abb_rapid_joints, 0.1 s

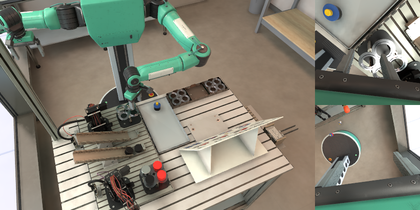R joints 110 98 -76 134 -67 116 -139, 294 -449 1169, -1 -1 -100, 0 -100 1, 110. L joints 76 23 -86 104 -103 92 -54, 518 27 928, -1 0 -100, 72 -70 0, 57. Torso joints 660. Base. Camera 1331 -14 1926, -61 12 -78, 21 98 -1
T_ROB_R: MoveAbsJ [109.7,98.3,-75.6,134.5,-66.8,116.3,-138.9], vmax, fine, tool0;
T_ROB_R: g_MoveTo 110.0;
T_ROB_L: MoveAbsJ [75.9,23.3,-85.7,104.3,-102.7,91.8,-54.0], vmax, fine, tool0;
T_ROB_L: g_MoveTo 56.7;
Set_torso [659.8];
Set_base [0.0,0.0,0.0];

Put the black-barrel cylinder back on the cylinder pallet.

T_ROB_R: MoveAbsJ [109.7,98.3,-75.6,134.4,-66.9,116.3,-139.0], vmax, fine, tool0;
T_ROB_L: MoveAbsJ [75.1,30.4,-86.2,109.9,-103.0,90.9,-59.2], vmax, fine, tool0;
Set_base [-0.1,-0.1,0.0];
